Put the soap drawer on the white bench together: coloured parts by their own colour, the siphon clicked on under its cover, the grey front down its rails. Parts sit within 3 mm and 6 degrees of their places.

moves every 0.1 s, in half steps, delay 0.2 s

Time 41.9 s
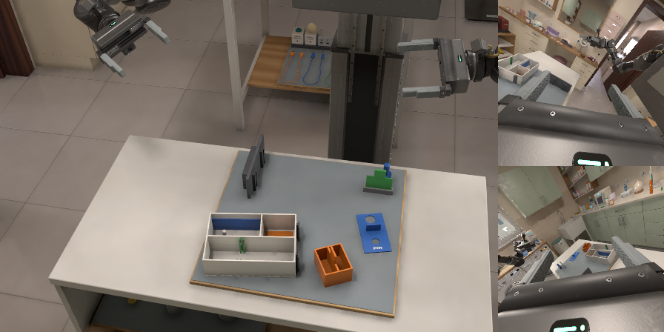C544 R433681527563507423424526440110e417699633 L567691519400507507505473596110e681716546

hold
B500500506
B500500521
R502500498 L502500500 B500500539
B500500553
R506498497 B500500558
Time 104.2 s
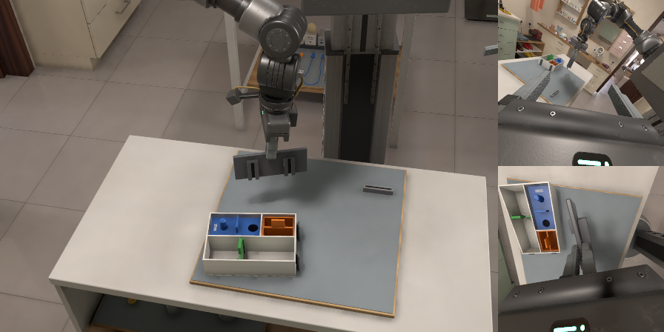C544 R498724491489599499494500600007e459627519 L615694515401507485484473595110e707703584

R522500451498572500500e549500481
R523498449498572500500e551506480
R523498449498572500500e547518481
R521500449500574498500e545524481
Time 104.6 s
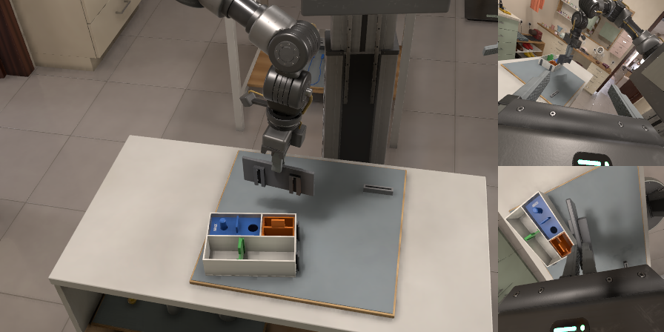C544 R501724482489599504536500593007e468629514 L615693515401507485484473595110e707703584

R521500449500572498500e550512485
R521500449500572500500e556510486
R523498447498572500500
R525498447498572500500
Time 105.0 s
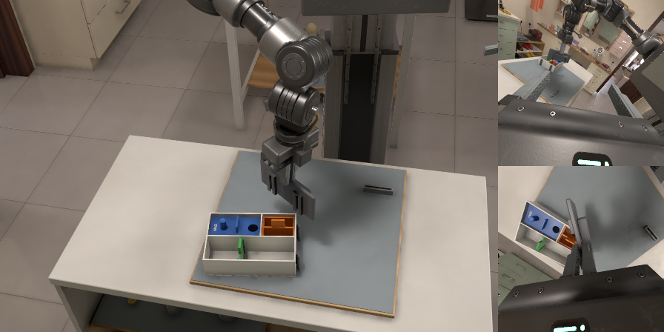C544 R506724471493599509579500561007e477632511 L615693515401507485484473595110e707703584

R524504451498570500500e563532486
R518522456498562500500e559538489
R514542465498550500500e552546493
R508554478500530500500e537548491
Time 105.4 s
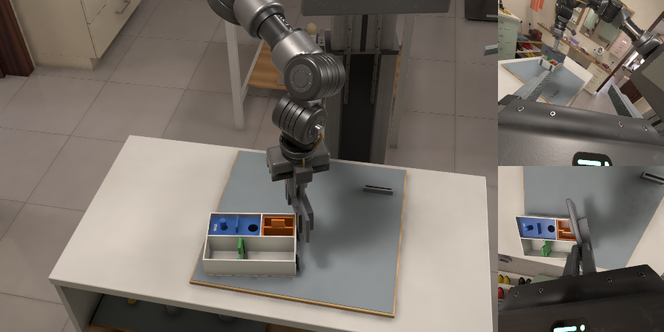C544 R510724462497599511597500523007e489637508 L615693515401507485484473595110e707703584

R502550491e522540496
R500532498
hold
hold
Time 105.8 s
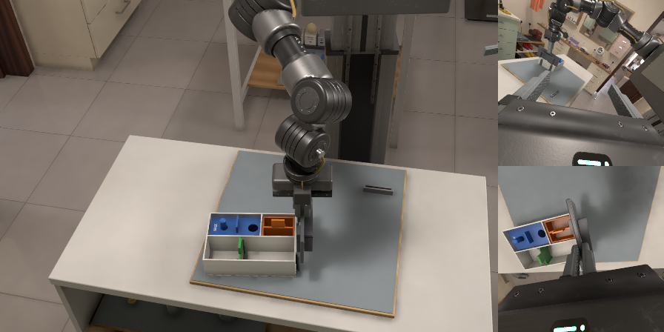C544 R513733456500599511600500494007e497645507 L615693515401507485484473595110e707703584

hold
hold
R500500500
R498504502
R496508503
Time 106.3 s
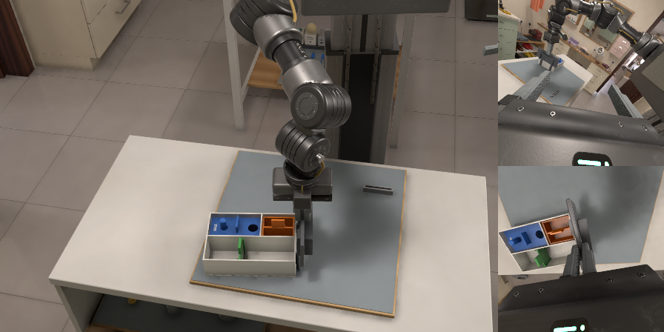C544 R513735456500599511600500494007e498647507 L615693515401507485484473595110e707703584

R494508503
R496506501
hold
R500502500
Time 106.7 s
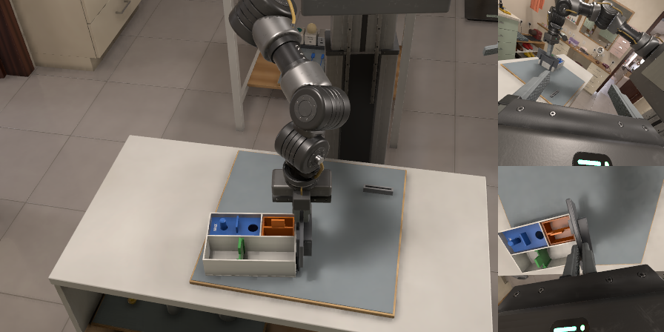C544 R513736457500599511600500494007e497647507 L615693515401507485484473595110e707703584

R500502502
hold
R500502500
R500504498
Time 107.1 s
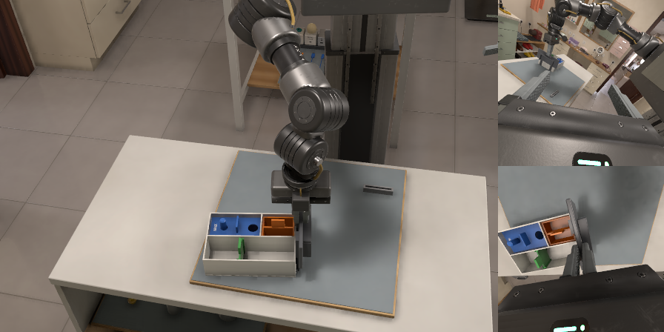C544 R512737457500599511600500494007e497648507 L615693515401507485484473595110e707703584

R500508500
R500510502
R500512502
R500512502
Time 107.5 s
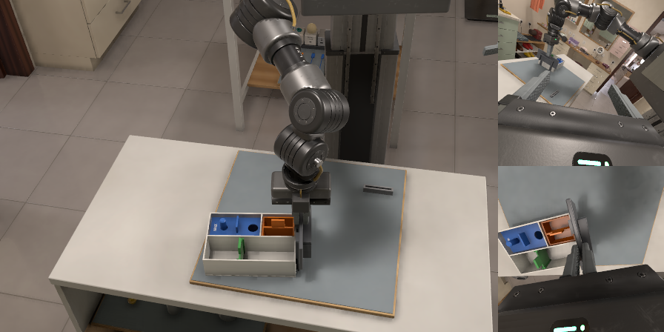C544 R512737456500599511600500494007e498649507 L615693515401507485484473595110e707703584

R500510500
R500510500
R500510500
R500510502
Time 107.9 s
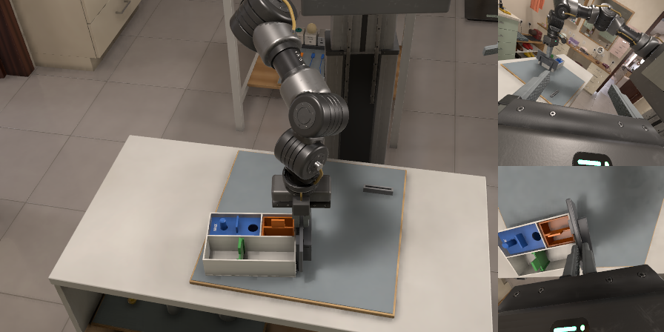C544 R512740457500599511600500494007e498650507 L615693515401507485484473595110e707703584

R498512502
R498512502
R498512500
R500510502
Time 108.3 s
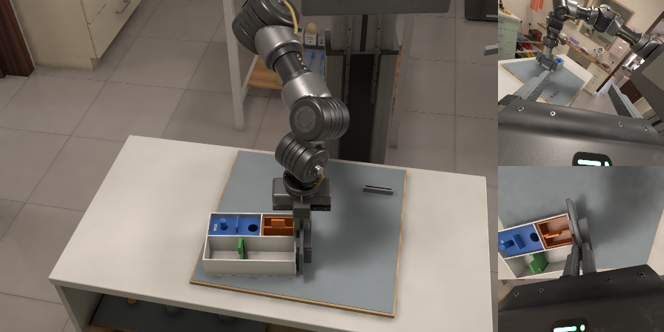C544 R513742457500599511600500494007e498652507 L615693515401507485484473595110e707703584

R500510502
R500510502
R500512500
R500512500
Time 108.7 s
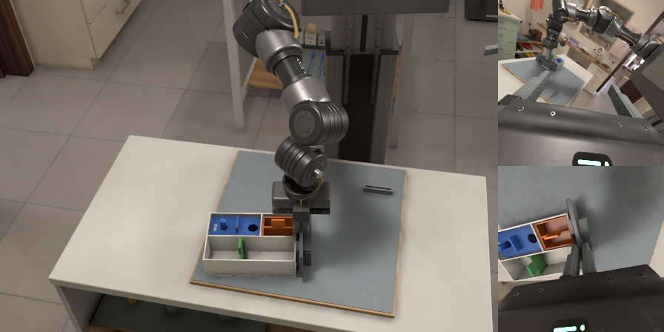C544 R513744457500599511600500494007e499654507 L615693515401507485484473595110e707703584

R500512500
R500510500
R500510500
R500508502
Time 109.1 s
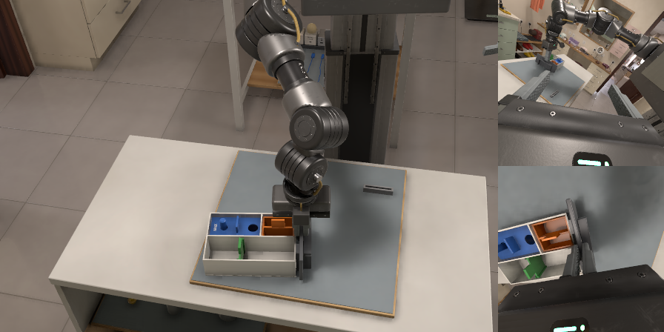C544 R512747457500599511600500494007e500656507 L615693515401507485484473595110e707703584

R500508502
hold
hold
hold
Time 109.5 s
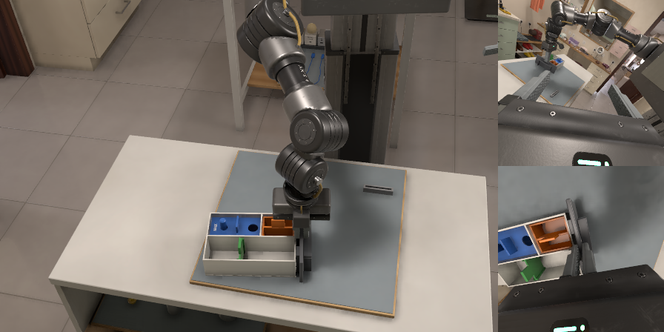C544 R513749457500599511600500494007e500657507 L615693515401507485484473595110e707703584

R500502500500500500514
R500502500500500500513
hold
R498500500
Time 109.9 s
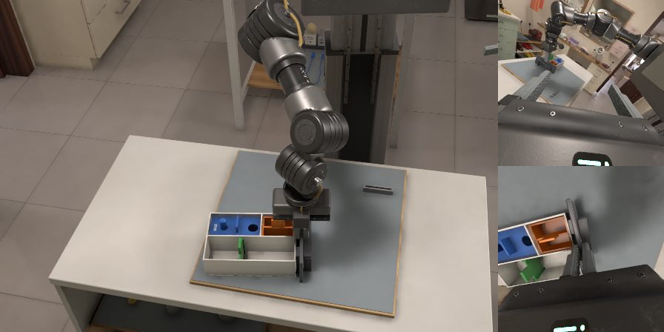C544 R513749457500599511600500494008e501658507 L615693515401507485484473595110e707703584

R498488500
R498470500
R500444498500500500540
R500420498500500500540
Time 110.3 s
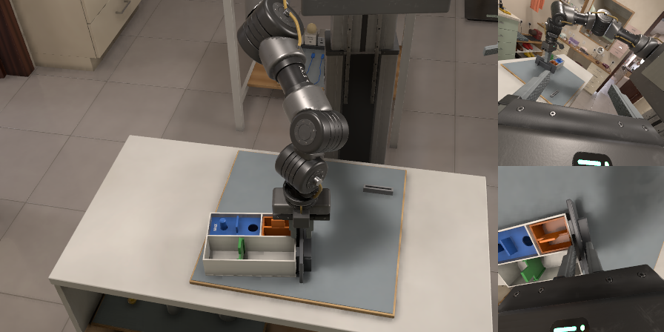C544 R512748457500599511600500494020e500657507 L615693515401507485484473595110e707703584

R499404496500500500540
R499396494500500500528e499428504
R501396492e509430504
R501400492e516430507
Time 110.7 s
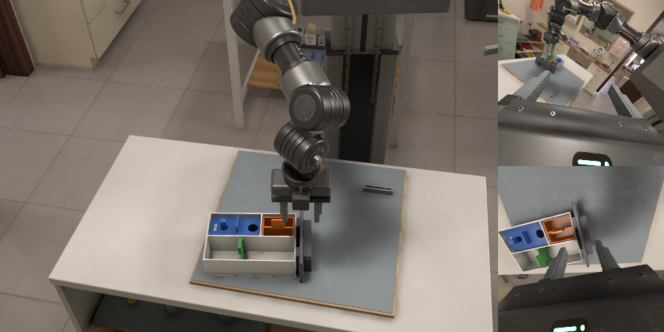C544 R512733456500599511600500494059e498648507 L615693515401507485484473595110e707703584

R501416494e522442508
R499438496e518460507
R499464496e511480504
R500484498
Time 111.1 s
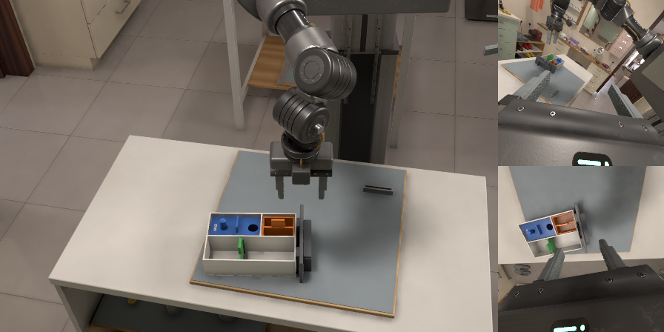C544 R512715454500599511600500494066e500635508 L615693515401507485484473595110e707703584

hold
hold
hold
hold
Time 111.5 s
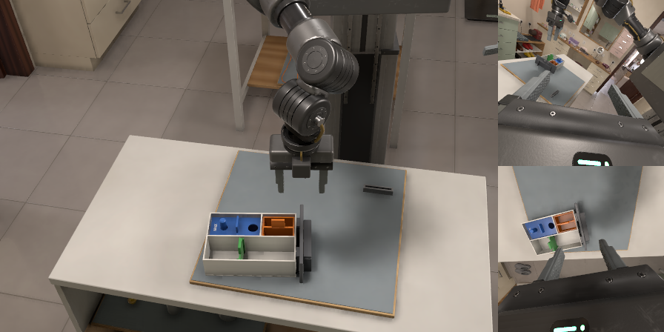C544 R512712454500599511600500494066e501632509 L615693515401507485484473595110e707703584

hold
hold
hold
hold
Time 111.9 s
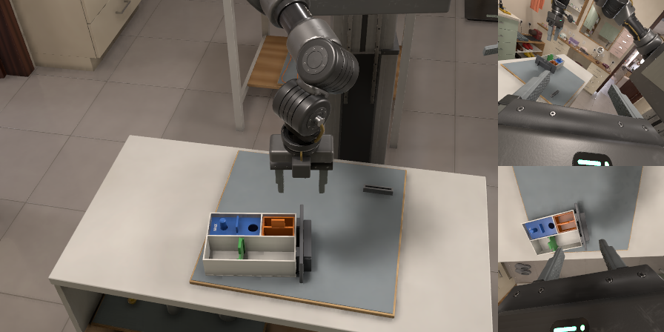C544 R512712454500599511600500494066e501632509 L615693515401507485484473595110e707703584

hold
hold
hold
hold
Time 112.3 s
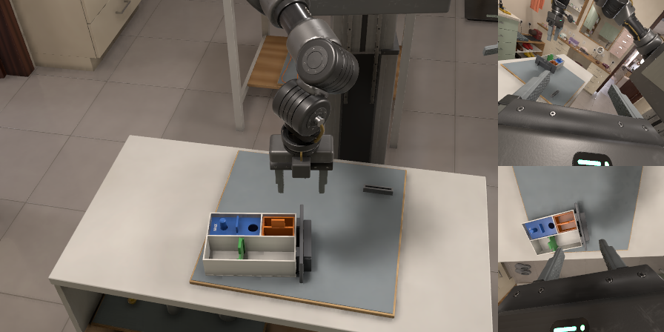C544 R512712454500599511600500494066e501632509 L615693515401507485484473595110e707703584

done
